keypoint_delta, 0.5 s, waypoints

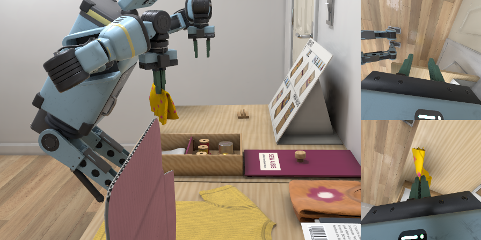R -78 304 1321, 0 100 1, 86 -1 51, 3. L 80 284 1870, 0 100 0, 99 0 -16, 40. Base. Camera 467, -1 29 96, 100 5 0

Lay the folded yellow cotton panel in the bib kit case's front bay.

R395504345502500510500500486 L500500500
